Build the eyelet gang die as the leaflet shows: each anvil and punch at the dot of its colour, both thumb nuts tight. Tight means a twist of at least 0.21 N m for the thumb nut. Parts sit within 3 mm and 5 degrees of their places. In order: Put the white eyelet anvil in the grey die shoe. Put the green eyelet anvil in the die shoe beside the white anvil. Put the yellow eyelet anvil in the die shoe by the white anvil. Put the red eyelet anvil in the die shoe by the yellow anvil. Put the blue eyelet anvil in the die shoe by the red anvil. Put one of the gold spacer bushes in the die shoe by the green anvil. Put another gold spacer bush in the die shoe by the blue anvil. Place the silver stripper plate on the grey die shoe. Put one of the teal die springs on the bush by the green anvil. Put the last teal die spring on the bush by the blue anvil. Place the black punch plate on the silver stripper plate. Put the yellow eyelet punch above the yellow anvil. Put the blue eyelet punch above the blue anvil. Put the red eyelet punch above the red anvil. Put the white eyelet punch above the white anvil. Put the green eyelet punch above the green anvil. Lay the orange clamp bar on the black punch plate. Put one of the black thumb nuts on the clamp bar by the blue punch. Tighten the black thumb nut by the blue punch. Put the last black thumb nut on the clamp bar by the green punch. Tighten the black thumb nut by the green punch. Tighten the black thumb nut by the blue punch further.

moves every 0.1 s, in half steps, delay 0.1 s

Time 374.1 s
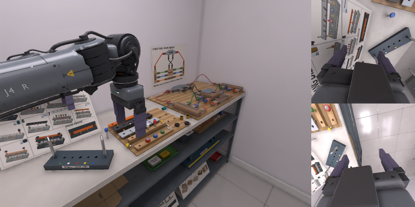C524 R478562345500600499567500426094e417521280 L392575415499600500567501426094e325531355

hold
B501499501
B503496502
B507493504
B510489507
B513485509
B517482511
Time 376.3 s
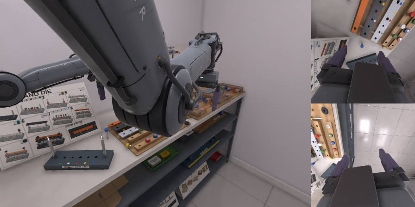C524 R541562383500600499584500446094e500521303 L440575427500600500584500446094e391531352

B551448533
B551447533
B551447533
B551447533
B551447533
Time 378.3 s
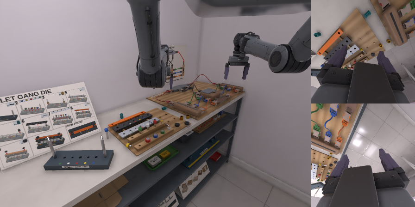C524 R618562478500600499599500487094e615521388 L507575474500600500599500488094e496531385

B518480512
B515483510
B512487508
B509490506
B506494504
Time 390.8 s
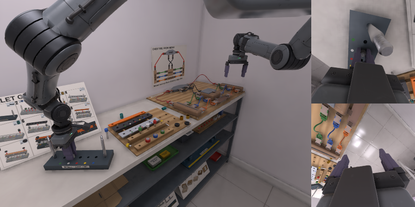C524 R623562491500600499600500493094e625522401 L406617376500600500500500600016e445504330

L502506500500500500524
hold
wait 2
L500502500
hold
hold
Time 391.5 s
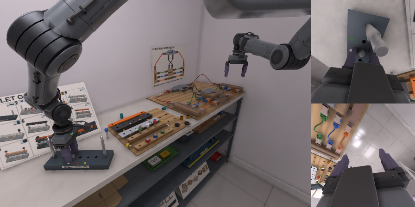C524 R623562491500600499600500493094e625522401 L406618376500600500500500600040e445504330

hold
L499482494
L499460494
L500434502
L507422507500502500500
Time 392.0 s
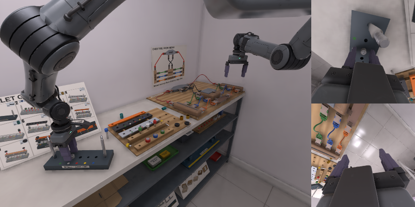C524 R623562491500600499600500493094e625522401 L406614375500600500500500600040e444502328

L529430513500508502500
L556450523500514502500
L577476531502518504500
L586494536502518504500e515502485
L590502536502520504500
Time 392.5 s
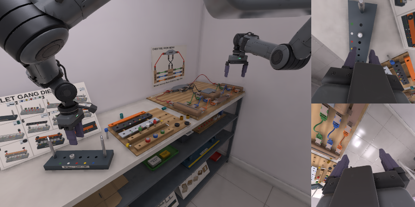C524 R623562491500600499600500493094e625522401 L416598380498600501509499600040e446496319

L584500540502522504500
L584500538502520504500
L582500536502520504500
L582502534502520504500
L582502536502520504500
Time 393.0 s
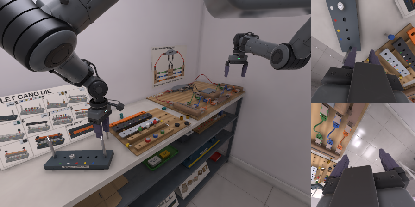C524 R623562491500600499600500493094e625521401 L440598390494600503528499596040e449500318

L582502536502520504500
L584502538502520504500e504524524
L584502538502520504500
L582502538503520506500
L584502534502520504500
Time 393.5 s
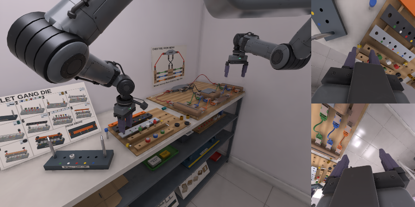C524 R623562491500600499600500493094e625522401 L465599402490599507548498588040e452508325

L584502534502522504500
L582502536502522504500
L582502536502520504500e510528545
L584502536502520504500
L582504536502520504500
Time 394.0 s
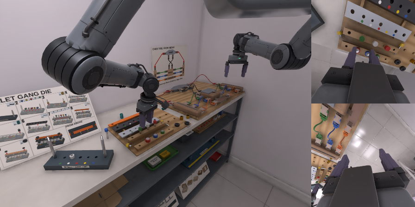C524 R623562491500600499600500493094e625521401 L486599411488599511563499578040e456515333

L575516533502518504500
L565530528502516504500
L538544518500510502500
L513552509500504500500
L502546500e483494538
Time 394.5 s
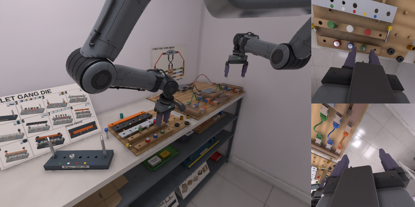C524 R624562491500600499600500493094e625521401 L504606419485598515574501567040e456521350

L500530500
L500514500
hold
hold
hold
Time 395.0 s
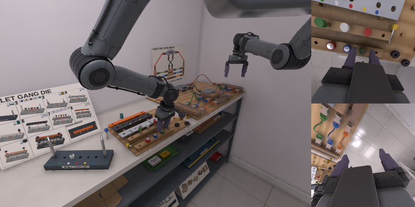C524 R623562491500600499600500493094e625521401 L504613419486598515574501567040e454520355

L500506500
L500514498
L498518498
L496518500
L498514502
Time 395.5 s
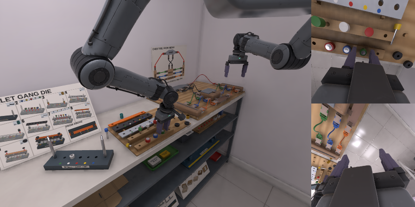C524 R623562491500600499600500493094e625521401 L504616419486598515574501567040e454520356

L500510502
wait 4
L502502498500500500460
hold
hold
hold
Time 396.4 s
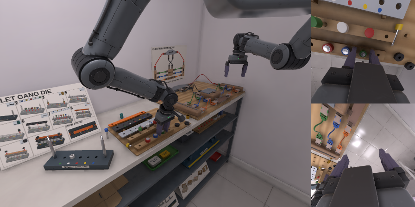C524 R623562491500600499600500493094e625521401 L504618419486598515574500567040e454520357

hold
hold
hold
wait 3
L500482500
L500460500
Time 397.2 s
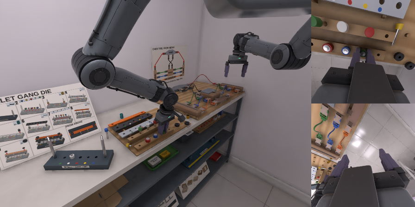C524 R624562491500600499600500493094e625521401 L504616419486598515574500567020e454520357

L498434500
L494420497500498500500
L471428487500492500500
L446448477500488502500e511492431
L425472471500484502500
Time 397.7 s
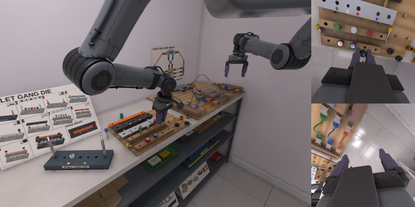C524 R624562491500600499600500493094e625521401 L500600417486598515572500570020e456520345

L415492468500482502500e479466452
L414500466500480500500e472460460
L414500466500480500500
L414498464500480500500
L416496464500480502500e480460464
